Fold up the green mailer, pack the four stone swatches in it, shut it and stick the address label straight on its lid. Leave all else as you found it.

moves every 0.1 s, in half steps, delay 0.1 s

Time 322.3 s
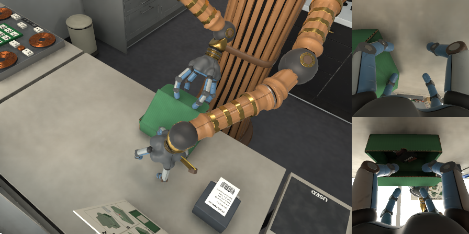C551 R529681414461571442530450418091t500445679i555500679m499556680r444500679e478566474 L501711366479593529508531405121t500570679i570500679m501429679r430500679e604617398

R497504496489500508500
R497506494 Lm502498500
R497506494
hold
R500500500 Lm501498501
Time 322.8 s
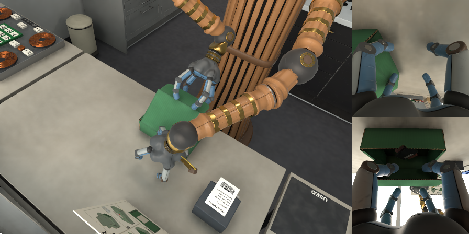C551 R528682412458567439532448421090t500445679i555500679m499555679r445500679e479569473 L501711366479593528508531405121t500570679i570500679m501430678r430500679e604617398

hold
Lm501499501
R501498506 Lm501499500
R511498518504502497500 L505498507
R524496532509502492500 L508498509m501499500
R526488534518500487500 L508498511
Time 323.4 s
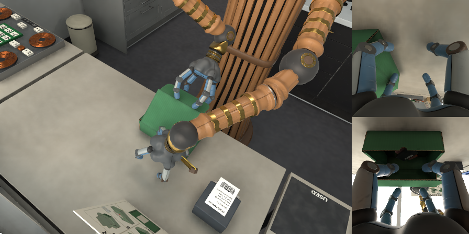C551 R530682416459570441530450419090t500445679i555500679m499555679r445500679e478570473 L502711367479593529508531405120t500570679i570500679m499430679r430500679e605618398

R519478525526500483500e477458522
R506470513529500481500e473440529 L503498508
R498466500531500478500e473436533
R492466489531502478500e475442533
R489468484531500478500e479454530
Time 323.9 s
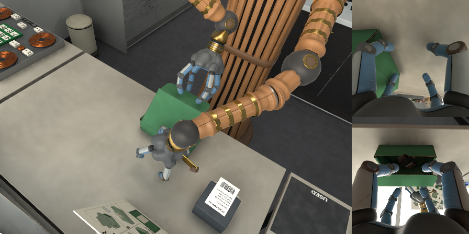C551 R533675419473589463522468408090t500445679i555500679m499555679r445500679e472556480 L502711368479593529508531405120t500570679i570500679m500431679r430500679e606618397

R484476476527500479500e482470525
R477486470521500482500e487486518
R479498471516500487500
R484508478512500490500
R492514487514500489500
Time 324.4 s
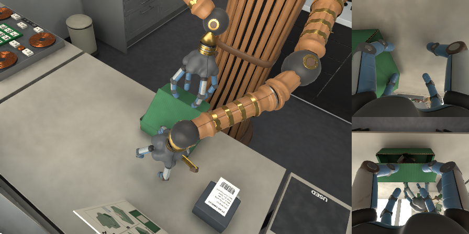C551 R528674412487597481519484403090t500445679i555500679m499555679r445500679e469552484 L502711368479593529508531405120t500570679i570500679m500431679r430500679e606618397

R495514493516500487500 Lm502498499
R495516497510500490500
R495518497504500497500e503516493
R498518498495500505500 Lm502497500
R500518500486500511500
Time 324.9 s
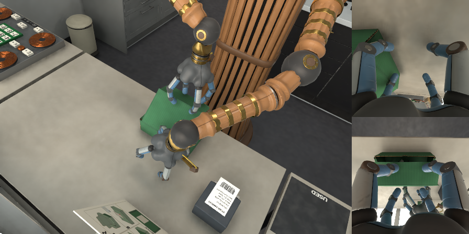C551 R527679410492599488518489402090t500445679i555500679m499555679r445500679e469556483 L502711368479593529508531405119t500570679i570500679m500431678r430500679e606618397

R500518500482500513500
R498516498480500514500 Lm502496501
R495518497484500513500
R495520493488502510500
R495516493e507514491
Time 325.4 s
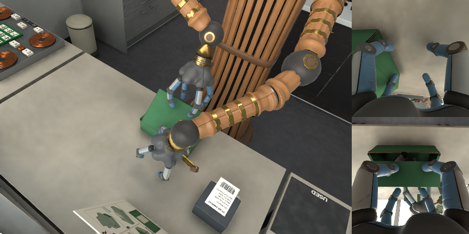C551 R526684408482595473520477405090t500445679i556499679m499555679r445500679e471559481 L502711368479593528508531405120t500570679i570500679m500431679r430500679e606618397

R495512493496500503500e505508493
Ri498503501
hold
hold
R500508500504500497500i497503500
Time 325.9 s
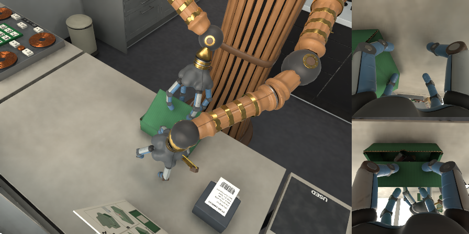C551 R525685408481594472521476405090t500445679i556499679m499555679r445500679e471560481 L502711368479593529508531405120t500570679i570500679m500430679r430500679e606618397

R500518500507500495500
R500520502i497504499
R503520506498502502500
R503520506495502505500
R501520506493500505500m501500500e509518490 Lm502497499
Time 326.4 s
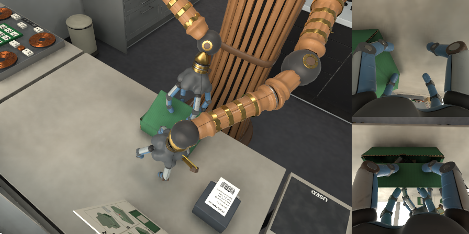C551 R526691408482595474520478405090t500445679i555500679m499555679r444500679e471564480 L502711367479593529508531405120t500570679i570500679m500430679r430500679e606618397

R503520508493500505500r501500500
R505520507493502505500
R505518507494502503500
R503514506496500503500
Rm502499500
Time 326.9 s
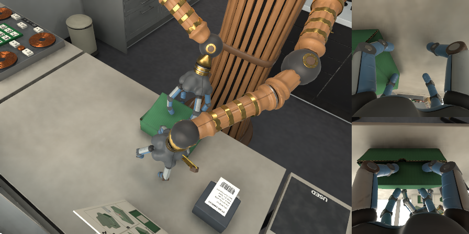C551 R526695409479593469521473406091t500445679i556500679m499556679r444501679e472567479 L502711368479594528508531405120t500570679i570500679m500430678r430500679e606617398

hold
Ri496503499r502499500 Lm502496501
Rm502498500
R501500504t500499500i498501499m502497500r503499500
R502498514506500497500t500504499i493500498m501494499r506500499
R502492526513500492500t500505499i491500498m501492498r508499498
R499488531514500489500
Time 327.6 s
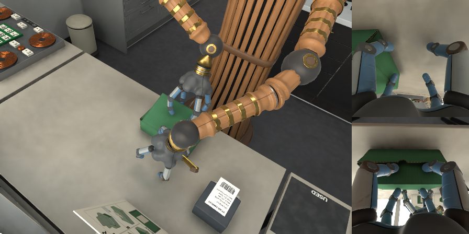C551 R527695411480593471521475406088t500446678i554500678m499554679r447501678e471567480 L503711367479593529508531405121t500570679i570500679m500429679r430500679e606617397

R499488531514500489500t500505500i493500499m501492499r507499499e488482514 Lm503498500
R501492528516500489500t500505499i494500499m501492499r507499499e490486512
R504496526518502489500t500506499i493500499m501491499r508499499e491496510 Lm502499500
R505504517518502487500t500506499i492500499m501491498r508499499e497504505 Le483490505
R504516513518500487500t500506499i492500498m501490498r509499498
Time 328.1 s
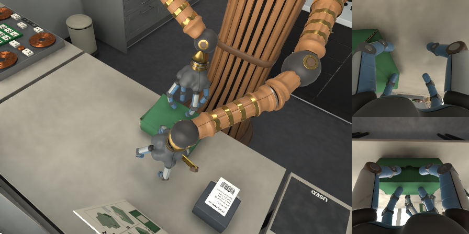C551 R527693418489598484518487403070t500455677i543500676m499545677r456501677e468564483 L502711368479593529508531405121t500570679i570500679m501429679r430500679e606618397

R501522508518500487500t500507499i492500498m500490498r509499498
R503524506518500489500t500507499i492500498m500491498r510499498
R503520506513500492500t500507499i492500498m500491498r509500498 Lm500500499
R503516504507500495500t500493503i511500504m500512504r489500504
R503512504504500497500i513500505m501516506
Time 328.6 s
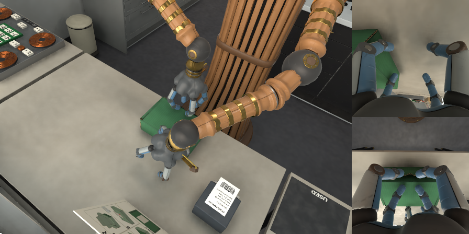C551 R527699420499600499518499402047t500465676i531500674m500532674r469500674e468570483 L502711368479594529508531405121t500570679i570500679m501429679r430500679e606617397

R503508504m501519506r484500505 L503496504
Rm501513504r490500503 Lm500500501
Rm500510502r497500501
Rm500509502
R500504500502500500500
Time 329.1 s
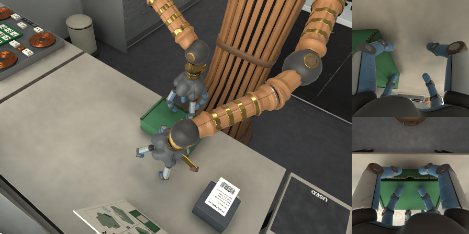C551 R528700420500600499518499402072t500455679i544500679m500547679r454500679e468571483 L503711368479594528508530405120t500570679i570500679m500430679r430500679e606617397

Rm500506502
Lm500501500
R500502502m500505502 L500496500
R500496502r500500501 L495480493m499501499
R500490502r501500500 L490460488
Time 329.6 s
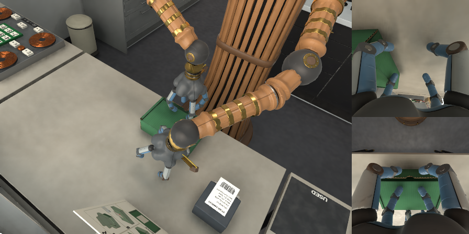C551 R528700420500600500518500402073t500455679i544500679m500548679r454500679e468571483 L502711367479594528508531405120t500570679i570500679m500430679r430500679e606616397

R500486500m500503501e502492498 L494438489
R500482500m500496499 L503426491500498500500t500498500i498500500m500501500r502500500
R500478500m500494498 L518428489498490502500t500497499i495500499m500505500r505500499
R500476500 L534442488499482504500t500498500i498500500m500502501r502500500
R499476496 L552458485499474506500t500497500i496500500m500504500r504500500
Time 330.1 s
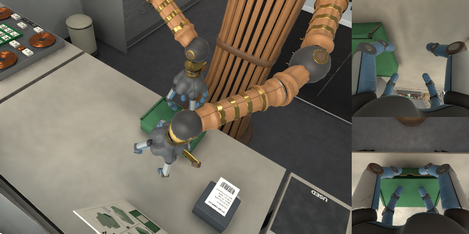C551 R527695420500600500518500402072t500455679i544500679m500547680r455500679e468567484 L503694363476594526513529405115t500568679i567500679m500433678r433500678e615611390

R497476496 L562470483499468508500t500491499i489500499m500511499r511500499e601514475
R495474495m500499500e498488502 L566478485499466508500t500496500i496500500m500503500r504500500
R495474493t500501500i499500500m500498500r502500500e498486502 L565476489497466509500t500494499i491500499m500509499r509500499
R490478490t500503499i495500499m500495499r506500499e504492497 L561480491497466509500t500499501i500500501m500499501r500500501
R483482487502500498500t500502500i498500500m500498500r503500500 L561484490499466508500t500497500i495500500m500506500r505500500
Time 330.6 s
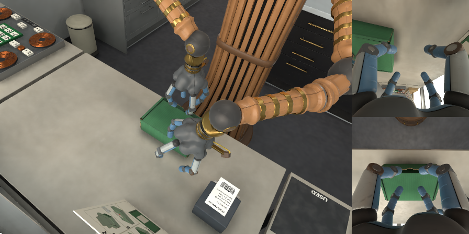C551 R526689418500600500518500402069t500456679i544500679m500545679r456500679e467563484 L519686358463592513539529413100t500561678i559500678m500441678r441500678e646616386

R478484475504500497500t500502499i497500499m500496499r504500499 L559486488499466508500t500499501i500500501m500500501r500500501
R474488468506500497500t500508497i489500496m500489496r511500496 L557486488497466509500t500497499i495500499m500505499r505500499
R474490466506500497500t500504500i496500500m500496500r504500500e508514488 L553492489497466509500t500490498i486500497m500513497r514500497e566520519
R472488466504500497500t500505501m500498501r503500501e508514488 L551492489497466509500t500496500i496500500m500504500r504500500
R474488464504500497500t500500502i500500502m500500502r500500502e510514488 L551490491497466507500t500497501
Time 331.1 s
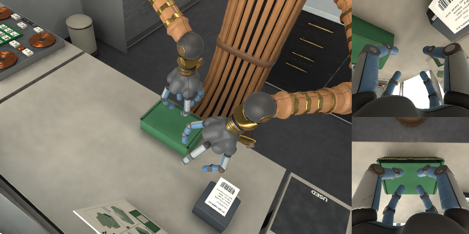C551 R520685409503600504518504402054t500462677i536500677m500537677r464500677e468565484 L535683354454589497564531429084t500553677i550500677m500450677r450500677e668622391

R474492466504500497500t500503501i497500501m500497501r503500501e514516485 L550490494497466507500t500499500i498500500m500502500r502500500
R474490464503500495500t500504500m500496500r505500500 L547492492497466507500t500499501i500500501m500500501r501500501
R471486460503500495500t500505500i496500500m500496500r505500500 L545488488497466509500t500498500i497500500m500503500r502500500e538526532
R469492459506500497500t500505500i495500500m500495500r505500500 L543490493497466509500t500491498i488500497m500512497r511500497
R469498459508500497500t500504500i495500500m500496500r505500500 L544492496497464507500t500496500i496500500m500504500r503500500
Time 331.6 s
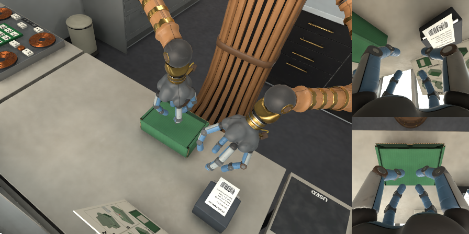C551 R512682398507599509518508402046t500467679i533500679m500533679r468500679e472569479 L548680350451584479581535453081t500552679i549500679m500451678r450500678e682631400

R466502455507502495500t500505500i495500500m500495500 L544492496497464507500t500497501i498500501r502500501
R463500450507500495500t500505500i495500500m500495500r504500500 L544490495497466507500t500501501i500500501m500500501r499500501
R463502452507500495500i496500500m500495500 L542492495495466507500t500491497i487500496m500512496r512500496
R468502457508500497500t500504498i493500497m500494497r507500497e561534455 L542492497495464507500t500496500i496500500m500503500r503500500
R474498468506500497500t500501500i498500500m500498500r502500500 L538490498497466507500t500497501m500501502r502500502
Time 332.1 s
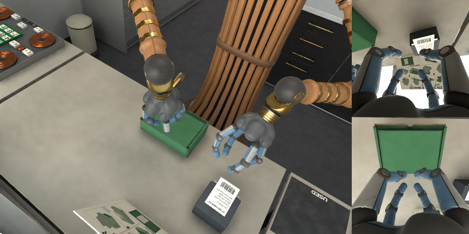C551 R503683385513598517519515403033t500474679i526500679m500527679r474500679e483579470 L560678347455580460589541481062t500543677i539500677m500461676r460500676e689642412

R482494477504500497500t500503499i496500498m500496498r505500498 L536492496497470507500t500499502i503500503m500498503r499500503
R488498490t500506497i492500496m500491496r508500496 L530494497497474505500t500499500i500500501m500500501r500500501
Rt500500501i501500501m500500501r498500501 L520494501497480505500t500493498i489500497m500510497r510500497
Rr496500502 L511496502t500498499i497500499m500503499r503500499e498504502
Lt500495499i493500498m500508498r508500498
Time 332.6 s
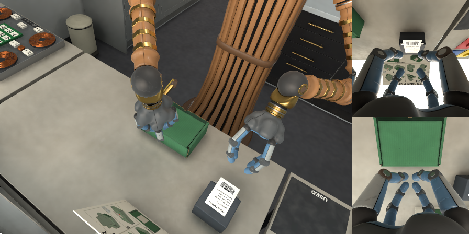C551 R500683380514597520519517403023t500478677i521500677m500521677r479500677e488582466 L569677345461577449589546502055t500538678i535500677m500464678r463500678e691648419

Lt500502502i506500502m500495502r496500502
R500498502t500499500
Rm500501500 Lt500503501
Lr498500500
R499496506 L497498505
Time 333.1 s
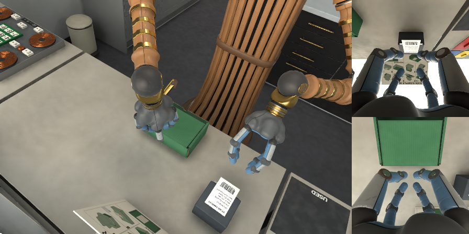C551 R500683380514597520519517403029t500475679i524500679m500524679r476500679e488582466 L569677345461577449589546501060t500540679i539500679m500461679r461500679e691648418

hold
L496498503
R499498506 L498498502
hold
hold
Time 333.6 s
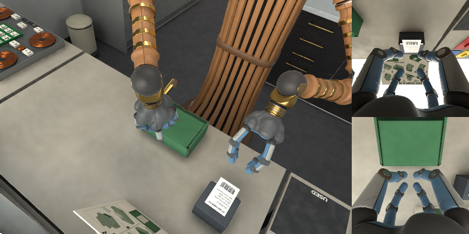C551 R499683380514597520519517403030t500475679i524500679m500525679r476500679e488581467 L568677345461577449589546501060t500540679i540500679m500460679r461500679e690648418

R501498504 L496540501496500503500t500498499i497500499m500504499r502500499
L493584497493500505500t500495498i492500497m500508497r507500498
L493594495491498506500t500499500i498500499m500502499r501500500
L495582495491498506500t500496499i494500498m500506498r506500498e492530538
L494562489t500501501i502500501m500497501r498500501e489516518
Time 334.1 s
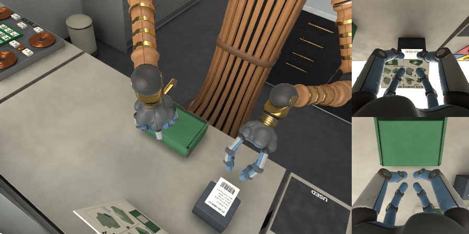C551 R499683380514597520519517403030t500475679i524500679m500525679r476500679e488581467 L567693344459573445587549500053t500537678i535500677m500465677r464500678e689656428

L491540481496500503500t500499500i498500500m500502500r502500500e482508501
L486522480t500495499i493500498m500507498r507500498
L484512480t500501500i502500501m500498501r498500501
L487506484t500502501i504500502
L490504488
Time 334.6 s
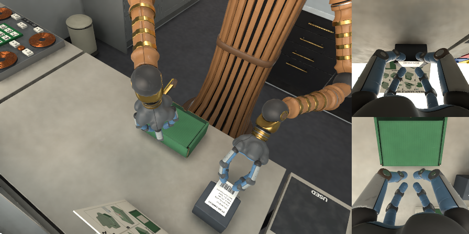C551 R499683380514597520519517403030t500475679i524500679m500525679r476500679e488581467 L564702338458571443587550499048t500535678i533500677m500468677r467500677e685656426

hold
hold
hold
Lt500497500i497500500m500502500r502500500
Lt500495500i495500500m500504500r504500500
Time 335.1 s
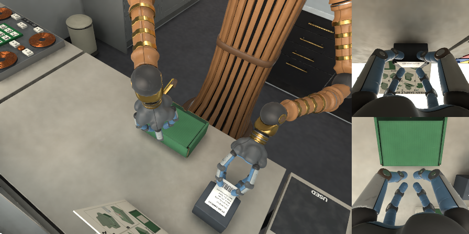C551 R499683380514597520519517403030t500475679i524500679m500525679r476500679e488581467 L563702336458571443587550499054t500537679i537500679m500464678r463500679e685656426

Lt500495500i495500500
Lt500495500i495500500m500504500r505500500
Lt500495500i495500500m500504500r504500500
Lt500495500i495500500m500504500r505500500
Lt500495500i495500500m500504500r505500500
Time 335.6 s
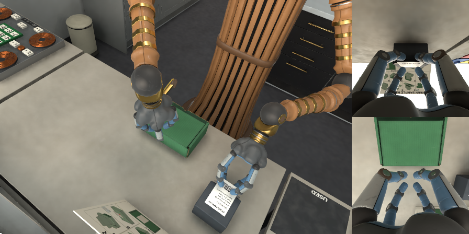C551 R499683380514597520519517403030t500475679i524500679m500525679r476500679e488581467 L563702336458571443587550499041t500529679i530500679m500469679r469500679e685656426

Lt500495500i494500500m500504500r505500500
Lt500495500i494500500m500504500r505500500
Lt500495500i494500500m500505500r505500500
Lt500495500i494500500m500505500r505500500
Lt500495500i494500500m500505500r505500500
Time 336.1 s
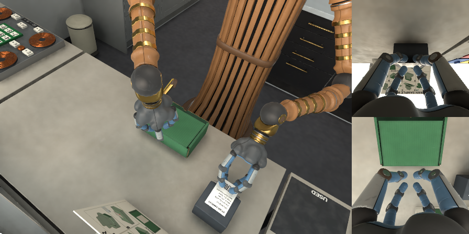C551 R499683380514597520519517403030t500475679i524500679m500525679r476500679e488581467 L563702336458571443587550499027t500522679i522500679m500475679r476500679e685656426

Lt500495500i494500499m500505500r505500500
Lt500495500i494500499m500505500r500500499
Lt500499500i494500500m500505500r500500499
Li495500500m501500499
L500498500i494500499
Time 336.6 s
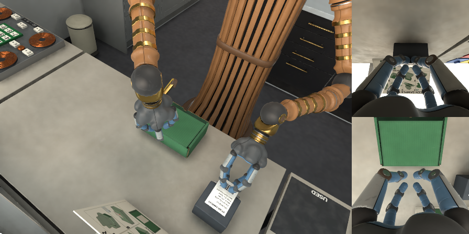C551 R499683380514597520519517403030t500475679i524500679m500525679r476500679e488581467 L563702336458571443586550499017t500517679i514500680m499480680r478500679e685656426

L498490500t500495498i494500497m501507497r505500498
L498480498t500487494i485500490m501519491r516500492
L496472499t500481489i477500483m500528484r525500485
L495466497t500482489i475500481m501526483r523501485
L495462495m502524484
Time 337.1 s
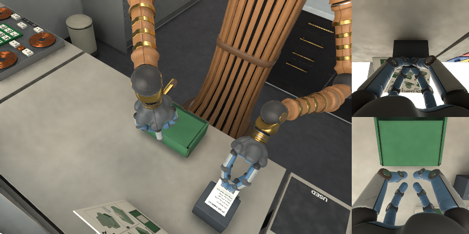C551 R499683380514597520519517403030t500475679i524500679m500525679r476500679e488581467 L562698335458571443587550499003t500510677i508499677m498488676r488499674e684655423

L493458493t500487492i479501486m502519488r515501491
L490450491t500490494i483501489m502515491r510500494
L488442492
L489432494e491468459
L491428497r511500494e493464459
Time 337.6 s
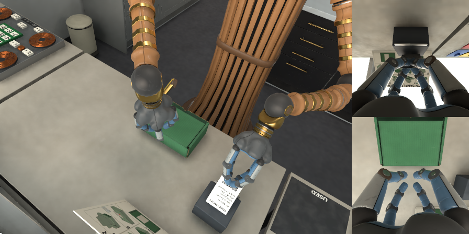C551 R499683380514597520519517403030t500475679i524500679m500525679r476500679e488581467 L560685333458571443587550499002t500510677i508499677m498489676r488500674e683649416

L495432497
L496444499
L498468500
L498488502m502514492
hold
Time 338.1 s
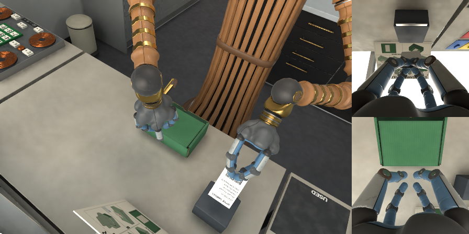C551 R499683380514597520519517403030t500475679i524500679m500525679r476500679e488581467 L559672331458571443587550499002t500511677i508499677m498488676r488500674e682644411

L500498502
hold
hold
L491498544498500500500
L484498582494500503500
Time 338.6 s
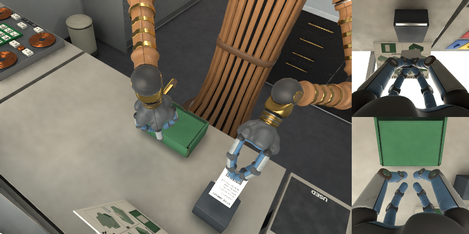C551 R499683380514597520519517403030t500475679i524500679m500525679r476500679e488581467 L559672332458571443587550499002t500511677i508499677m498489676r488500674e683645412

L482494596493498505500t500488492i480501486m502517489r513500491
L484492596495498505500t500486491i477501484m502519487r516500489e492536536
L484496596494498503500t500484490i475501482m502522485r518500488e492532534
L482500596494498503500e488532537
L480500597494498503500
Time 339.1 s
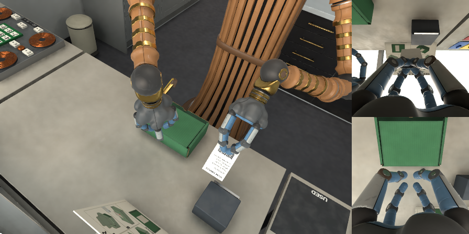C551 R499683380514597520519517403030t500475679i524500679m500525679r476500679e488581467 L554671357456566439584554497002t500510677i508499677m498489676r488500674e682656424

L478498597494498503500
L473498594494498503500
L469500589492500503500
L464504583493500505500
L461506580493500505500t500487491i478501484m502518488r514500490
